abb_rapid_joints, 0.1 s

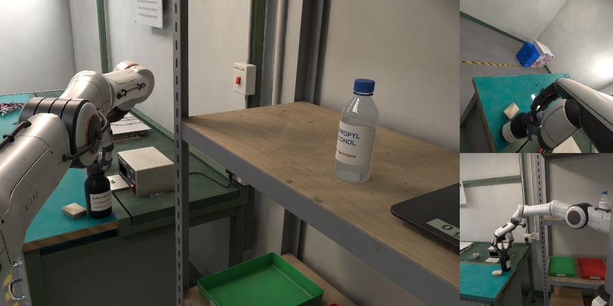R joints -101 73 23 19 74 -100, -231 801 164, -5 15 -99, -97 24 9, 38, tips 21 40 175, 34 98 178, 7 100 179, -15 61 79, -31 59 72. Torso joints 530. Camera 368 -183 625, -20 91 -36, 97 23 3
MoveAbsJ [-100.8,73.5,23.0,18.6,74.1,-100.5], vmax, fine, tool0;
g_MoveTo 38.0;
Set_thumb [20.9,39.7,174.7];
Set_index [34.1,97.9,178.1];
Set_middle [7.4,100.1,178.7];
Set_ring [-14.8,61.2,79.4];
Set_little [-31.2,59.0,72.0];
Set_torso [529.8];

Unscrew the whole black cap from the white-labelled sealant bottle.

MoveAbsJ [-100.9,73.7,22.9,18.7,73.7,-100.5], vmax, fine, tool0;
g_MoveTo 41.0;
Set_thumb [21.8,38.7,174.6];
Set_index [34.1,100.9,178.1];
Set_middle [7.4,103.1,178.7];
Set_ring [-15.1,61.7,79.1];
Set_little [-30.5,58.9,72.0];
